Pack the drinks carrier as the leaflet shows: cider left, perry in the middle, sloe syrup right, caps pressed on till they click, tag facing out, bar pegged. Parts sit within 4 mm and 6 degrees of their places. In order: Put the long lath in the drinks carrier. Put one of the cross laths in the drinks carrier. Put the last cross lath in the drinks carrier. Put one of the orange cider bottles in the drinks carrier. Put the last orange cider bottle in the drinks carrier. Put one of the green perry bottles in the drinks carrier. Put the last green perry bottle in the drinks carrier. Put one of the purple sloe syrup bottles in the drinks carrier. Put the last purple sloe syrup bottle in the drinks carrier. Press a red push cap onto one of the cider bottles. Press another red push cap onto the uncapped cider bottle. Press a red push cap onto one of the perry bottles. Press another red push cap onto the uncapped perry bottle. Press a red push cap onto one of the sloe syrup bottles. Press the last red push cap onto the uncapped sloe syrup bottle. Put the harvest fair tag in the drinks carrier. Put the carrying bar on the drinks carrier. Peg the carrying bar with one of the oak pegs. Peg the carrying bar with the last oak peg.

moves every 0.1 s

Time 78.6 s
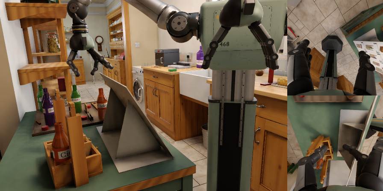C514 R440525459501600500589499546041t500470645i523603629m500528646r477602630e477433519 L557515377501600500405501530126t500576645i523426647m500426647r477426647e630433388

R505495553501507501500e522496534
R506495552500506501500e525495532
R506494551500506500500
R506494551501506500500e524501527
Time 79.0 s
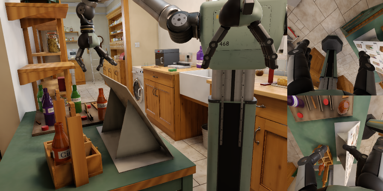C514 R441523482501600500593500537041t500470645i523603629m500528646r477602630e488431535 L557515378501600500405501531126t500576645i523426647m500426647r477426647e630433388

R505495552501506500500e524503526
R505499552501506500500
R505503548500506500500
R505514540500505500500
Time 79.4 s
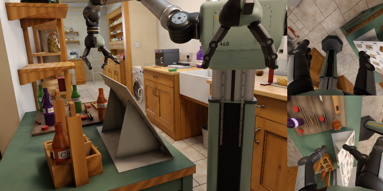C514 R442524503501600499596500528041t500470645i523603629m500528646r477602630e499432546 L557515378501600500405501531126t500576645i523426647m500426647r477426647e630433388

R504526530501504501500
R502537517501504501500
R501542507500504500500
R501537502500503500500
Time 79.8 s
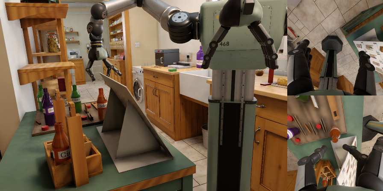C514 R442540510501600500597499523041t500470645i523603629m500528646r477602630e498439551 L557515377501600500405501531126t500576645i523426647m500426647r477426647e630433388

R502526500
R503513500
hold
R501498501
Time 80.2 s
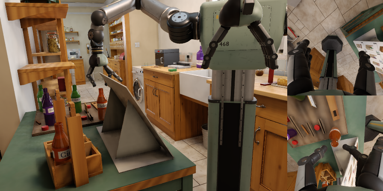C514 R443546509500600500597500522041t500470645i523603629m500528646r477602630e496442551 L557515377501600500405501531126t500576645i523426647m500426647r477426647e630433388

hold
hold
hold
hold
hold
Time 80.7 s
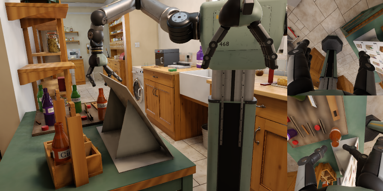C514 R442546509500600500597500522041t500470645i523603629m500528646r477602630e496441551 L557515377501600500405501531126t500576645i523426647m500426647r477426647e630433388

hold
hold
hold
R502504500t500503500m500497500
R503510500t500504500m500496500
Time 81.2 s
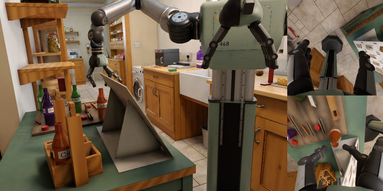C514 R443547509500600500597500522038t500471645i523603629m500527646r477602630e496442551 L557515377501600500405501531126t500576645i523426647m500426647r477426647e630433388

R502514501t500504500m500496500
R502515501t500504500m500496500
R502513501t500504500m500496500
R502509501t500504500m500496500
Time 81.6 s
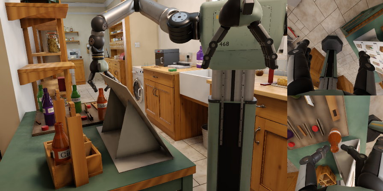C514 R443553509500600500597500522029t500475644i523603629m500522646r477602630e494444551 L557515377501600500405501531126t500576645i523426647m500426647r477426647e630433388

R501504501t500504500m500496500
R501500500t500504500m500496500
Rt500504500m500496500
Rt500504500m500496500
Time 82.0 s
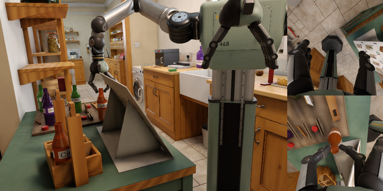C514 R443554509500600500597500522021t500479645i523603629m500518646r477602630e493445551 L557515377501600500405501531126t500576645i523426647m500426647r477426647e630433388

Rt500499500m500496500
Rt500502500m500496499
Rt500510496i500497502m500486494r500498502
Rt500517493i500494505m500477489r500495505
Rt500519492i500494505m500474487r500492506
Ri500494505r500493506
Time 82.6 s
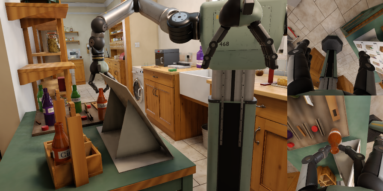C514 R443554509500600500597500522017t500481644i523598633m500515646r477597634e493445551 L557515377501600500405501531126t500576645i523426647m500426647r477426647e630433388

Ri500494505r500494505
Ri500493505r500493504
Ri500493505
hold
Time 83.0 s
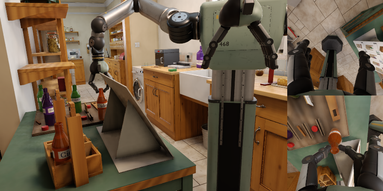C514 R443554509500600500597500522017t500481644i523590639m500515646r477587641e493445551 L557515377501600500405501531126t500576645i523426647m500426647r477426647e630433388

Ri500496503
hold
Ri500499500
R501497501i500501499
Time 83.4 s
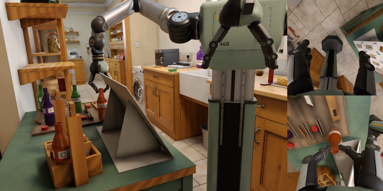C514 R443554509500600500597500522017t500481644i523587641m500515646r477584643e493445551 L557515377501600500405501531126t500576645i523426647m500426647r477426647e630433388

R501494501
R502491501
R502486501
R502483501
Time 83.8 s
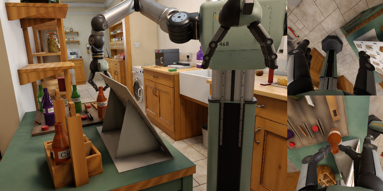C514 R443551509500600500597500522016t500481644i523584643m500515646r477584643e494443551 L556515377501600500405501531126t500576645i523426647m500426647r477426647e630433388

R502483500
R502487500
hold
hold
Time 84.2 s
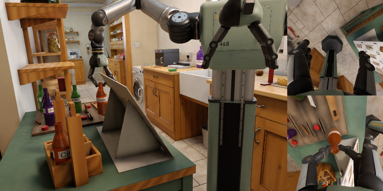C514 R443546509500600500597500522016t500481644i523584643m500515646r477584643e496441551 L557515377501600500405501531126t500576645i523426647m500426647r477426647e630433388

hold
hold
R501484500500501500500e502498500
R499470498500502500500
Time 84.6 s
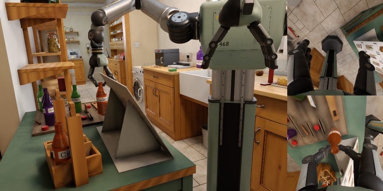C514 R442545509500600500598500522016t500481644i523584643m500515646r477583643e497441551 L556515377501600500405501531126t500576645i523426647m500426647r477426647e630433388

R492460492500504500500
R485458486500504500500
R479461477500504500500
R476468469500505500500
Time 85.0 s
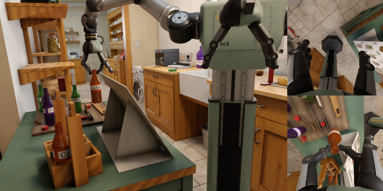C514 R436528503500600500599500516016t500481644i523584643m500515646r477583643e495435545 L557515377501600500405501530126t500576645i523426647m500426647r477426647e630433388

R481476461500505500500
R490482455500505500500e479490468
R501489452500505500500e482491470
R508494450500505500500e480498474
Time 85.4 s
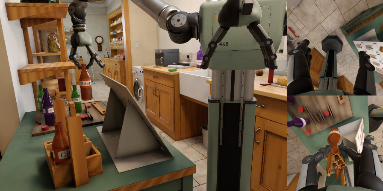C514 R431521483500600501600499508016t500481644i523584643m500515646r477583643e486432532 L556515377501600500405501531126t500576645i523426647m500426647r477426647e630433388

R511497449499505500500e482498474
R511498450499506500500e486494469
R511499450499506500500e485497468
R511498450499505500500e483502468
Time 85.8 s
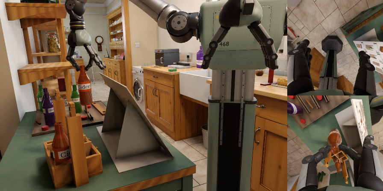C514 R436521461501600501600499500016t500481644i523584643m500515646r477583643e480430520 L557515377501600500405501531126t500576645i523426647m500426647r477426647e630433388

R511497449499506499500e482503466
R510498450499506499500e485501463
R510498450499505500500
R511497449499505500500
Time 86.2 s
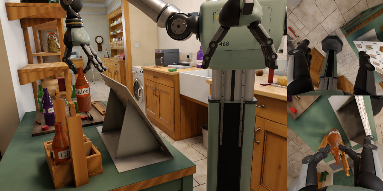C514 R440521438502600500600499491016t500481644i523584643m500515646r477583643e474430504 L556515377501600500405501531126t500576645i523426647m500426647r477426647e630433388

R511497450499505500500
R511497450499505500500
R511497450499505500500e498502454
R511498450499505500500
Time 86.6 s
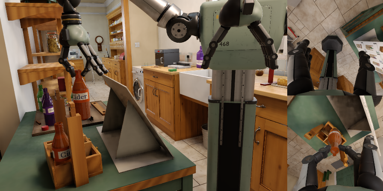C514 R445521416502600500599498483016t500481644i523584643m500515646r477583643e474430485 L557515377501600500405501531126t500576645i523426647m500426647r477426647e630433388

R510499452499505500500
R509502456499504500500e503507457
R508511467499503500500e496516467
R505521480499502500500
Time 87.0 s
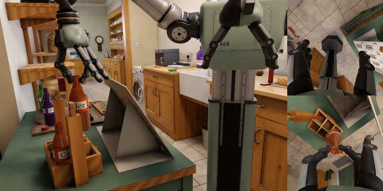C514 R450524397502600500597498477016t500481644i523584643m500515646r477583643e475433468 L557515377501600500405501531126t500576645i523426647m500426647r477426647e630433388

R502524492499502500500
R501521498
R502511501
hold
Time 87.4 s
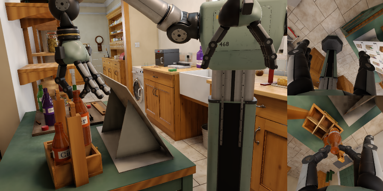C514 R450534394502600500597498476016t500481644i523584643m500515646r477583643e472438465 L556515378501600500405501531126t500576645i523426647m500426647r477426647e630433389

hold
hold
hold
R501498501
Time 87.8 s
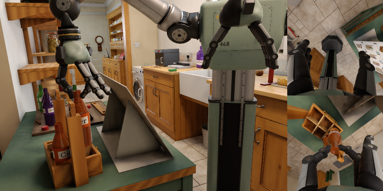C514 R450533394502600499597498476016t500481644i523584643m500515646r477583643e472438465 L557515377501600500405501530126t500576645i523426647m500426647r477426647e630433388

hold
hold
hold
hold
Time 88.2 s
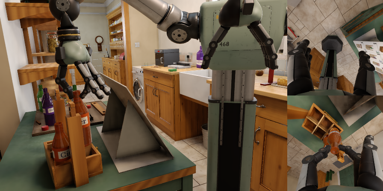C514 R450534394502600499597498476016t500481644i523584643m500515646r477583643e472438465 L557515377501600500405501531126t500576645i523426647m500426647r477426647e630433388

hold
R502497501
hold
hold
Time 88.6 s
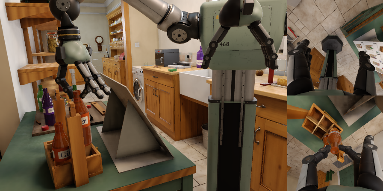C514 R450533394502600499597498476016t500481644i523584643m500515646r477583643e472438465 L557515377501600500405501531126t500576645i523426647m500426647r477426647e630433388

R503504501
R504511500
R503514500
R502513500
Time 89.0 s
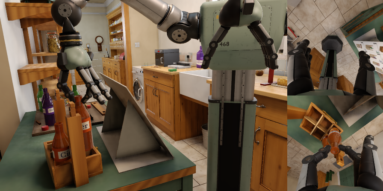C514 R451538394502600499597498476016t500481644i523584643m500515646r477583643e471440464 L557515377501600500405501531126t500576645i523426647m500426647r477426647e630433389

R501507501
hold
R502497502
hold
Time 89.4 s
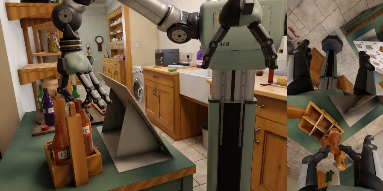C514 R450541394502600499597498476016t500481644i523584643m500515646r477583643e471441464 L557515377501600500405501531126t500576645i523426647m500426647r477426647e630433388

R502499501
R502508500
R502517500
R502523501
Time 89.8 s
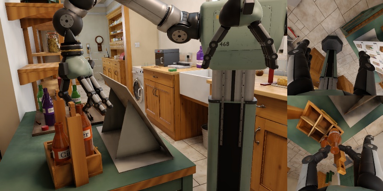C514 R451545394502600499597498476016t500481644i523584643m500515646r477583643e470443463 L557515377501600500405501531126t500576645i523426647m500426647r477426647e630433389

R501523501
R502520501500500500500
R502515501
R502508501
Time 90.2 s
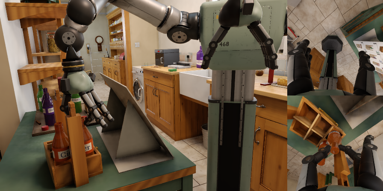C514 R451555394502600500597498476016t500481644i523584643m500515645r477583643e468448461 L556515377501600500405501531126t500576645i523426647m500426647r477426647e630433388

hold
hold
hold
R501502501t500513495i500504498m500480491r500504497
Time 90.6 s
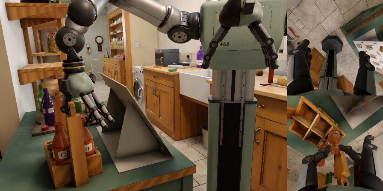C514 R451555394502600499597498476016t500482644i523584643m500515645r477583643e468448461 L557515378501600500405501531126t500576645i523426647m500426647r477426647e630433388

R501501501t500504499i500501499m500493498r500502499
Rt500499500i500499500m500500501r500501500
R501500501i500499501m500501500
Rt500499500
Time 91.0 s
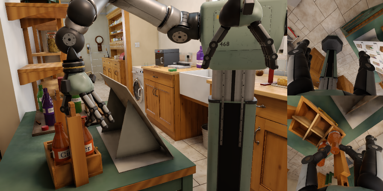C514 R451555394502600499597498476020t500480644i523584643m500517646r477584643e468448461 L557515377501600500405501531126t500576645i523426647m500426647r477426647e630433389

R501499501t500499500m500500499
R502498501t500496500i500502499m500503500r500503498
Rt500492500i500508495m500508500r500508495
Rt500492501i500512491m500508501r500513491
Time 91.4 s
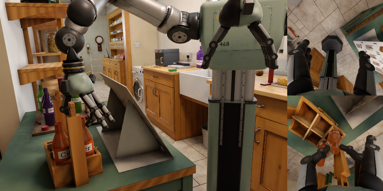C514 R451555394502600500597498476026t500477644i523587641m500521646r477587641e468448461 L557515377501600500405501530126t500576645i523426647m500426647r477426647e630433388

Rt500495501i500508494r500513491
R501496501t500498501i500511491r500509493
R501485501t500497500i500510491m500503500r500506495
R501472501t500498500r500505496
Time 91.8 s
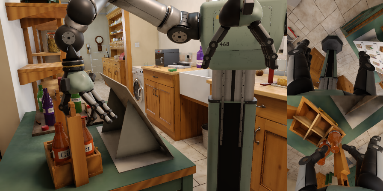C514 R451552394502600499597498476037t500472645i523596635m500527647r477599632e468447461 L557515377501600500405501530126t500576645i523426647m500426647r477426647e630433388

R502462502
R501458505500499500500i500506495
R498458514r500502498
R495464523501499500500i500503497
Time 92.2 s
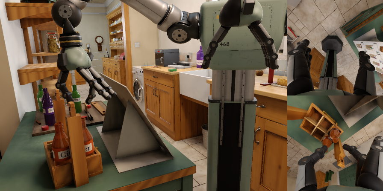C514 R450536396502600499597498477040t500470645i523600631m500528647r477601631e471439467 L557515377501600500405501531126t500576645i523426647m500426647r477426647e630433388

R491475535501498501500i500502498
R487485545500498501500
R485493551e491505541
R485497552501499500500i500501499e495503539
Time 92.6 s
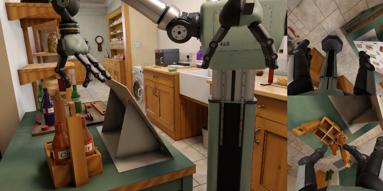C514 R444528414502600499598498479040t500470645i523602630m500528647r477601631e469437484 L557515377501600500405501531126t500576645i523426647m500426647r477426647e630433388

R486499552501498500500e501498535
R487498551501498501500e503499535
R487498550501498501500e506498533
R485498551501498501500e510494529
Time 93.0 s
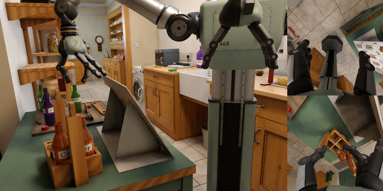C514 R436528436501600499598498482040t500470645i523602629m500528647r477601631e469436502 L557515377501600500405501530126t500576645i523426647m500426647r477426647e630433388

R485498552501498500500e511494528
R485498552501498500500e510497527
R485498552501498501500e511498525
R486498551501498501500e511497522
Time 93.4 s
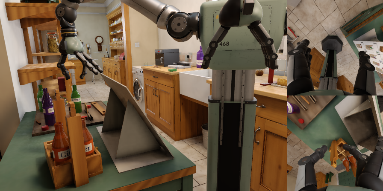C514 R428528458501600499599499485040t500470645i523602629m500528647r477601631e474435515 L557515378501600500405501531126t500576645i523426647m500426647r477426647e630433388

R486498551e511496519
R486498551500498500500e511496516
R485498552500498501500e509501516
R485498551501498501500e507502514
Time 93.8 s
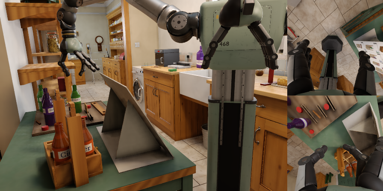C514 R420527480501600499599499488040t500470645i523602629m500528647r477601631e479434524 L557515377501600500405501531126t500576645i523426647m500426647r477426647e630433388

R486499551501498500500
R486498551501498500500
R485498551500498501500
R485498551
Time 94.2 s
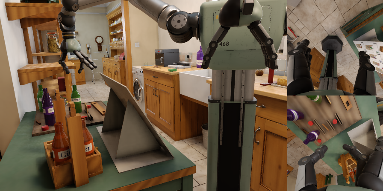C514 R413527502501600499600499491040t500470645i523602629m500528647r477601631e482434529 L557515377501600500405501531126t500576645i523426647m500426647r477426647e630433388

R486498552501499501500
R486498551501498501500
R485499551
R485501551500498501500
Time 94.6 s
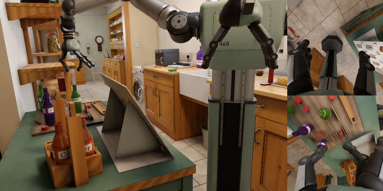C514 R405526524501600499600499493040t500470645i523602629m500528647r477601631e480435529 L557515377501600500405501531126t500576645i523426647m500426647r477426647e630433388

R487506548
R489514543501499500500
R491526532501499500500
R495535521
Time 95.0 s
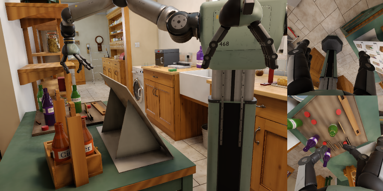C514 R399533542501600500600499496040t500470645i523602629m500528647r477601631e475443528 L557515377501600500405501530126t500576645i523426647m500426647r477426647e630433388

R498534510500499501500
R501526503
R502514500
hold
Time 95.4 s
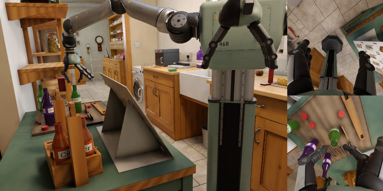C514 R398545545500600500600500497040t500470645i523602629m500528647r477601631e473449531 L557515378501600500405501531126t500576645i523426647m500426647r477426647e630433388

hold
hold
hold
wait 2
R501499501
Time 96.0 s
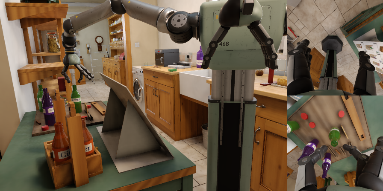C514 R397545545500600500600500496040t500470645i523602629m500528647r477601631e473449531 L557515377501600500405501531126t500576645i523426647m500426647r477426647e630433388

hold
hold
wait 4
R502505501t500503500m500496500r500502498
R502511501t500505500m500495500
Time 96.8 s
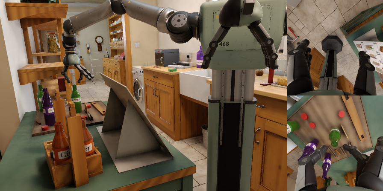C514 R397546545500600500600500496039t500471645i523602629m500528647r477601631e472450531 L557515377501600500405501531126t500576645i523426647m500426647r477426647e630433388

R501515501m500495500
R501516500t500505500m500495500
R501514500t500505500m500495500
R502509501t500505500m500495500
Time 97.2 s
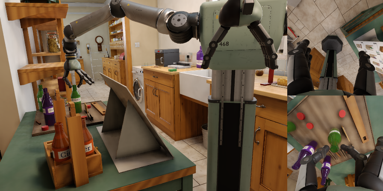C514 R397553545500600500600500496027t500476645i523602629m500522647r477600632e471454532 L557515377501600500405501531126t500576645i523426647m500426647r477426647e630433388

R502504501t500505500m500495500
Rt500505500m500495500
Rt500499500m500495500
Rt500501500m500499500
Rt500508497i500498502m500489495r500501499
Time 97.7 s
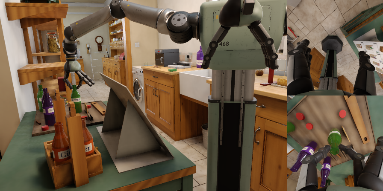C514 R397554545500600500600500496020t500479645i523602629m500517647r477600632e471454532 L557515377501600500405501530126t500576645i523426647m500426647r477426647e630433388

Rt500516494i500494505m500479490r500498502
Rt500520491m500473486r500495504
Rt500519492i500494505m500474487r500493505
Ri500494505r500493505
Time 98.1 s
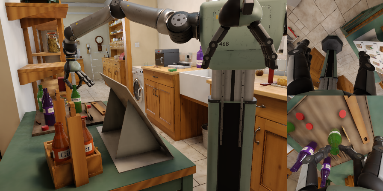C514 R397554545500600500600500496016t500481644i523597634m500515646r477595636e471454532 L557515377501600500405501531126t500576645i523426647m500426647r477426647e630433388

Ri500493505r500493505
Ri500493505r500493504
Ri500493504r500494504
Ri500494504
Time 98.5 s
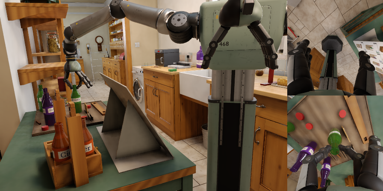C514 R397554545500600500600500496016t500481644i523589640m500515646r477587641e471454532 L557515377501600500405501531126t500576645i523426647m500426647r477426647e630433388

R502498500i500495503r500496502
Ri500495503r500498501
Ri500497501
Ri500498501r500498501
Ri500498501
R501496501i500497501
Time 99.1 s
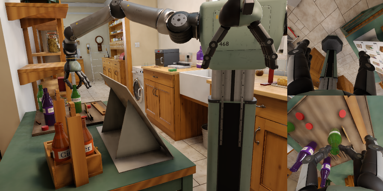C514 R397554545500600500600500496016t500481644i523582643m500515646r477582643e471454532 L557515377501600500405501531126t500576645i523426647m500426647r477426647e630433388

R501492500
R502487500
R502482501i500498501r500498500
R502481501
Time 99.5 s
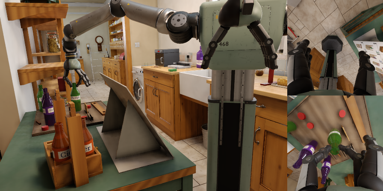C514 R397550545500600500600500497016t500481644i523579645m500515646r477581644e472452532 L556515377501600500405501531126t500576645i523426647m500426647r477426647e630433388

R502485501r500498501
R502491500r500498501
hold
R501497501
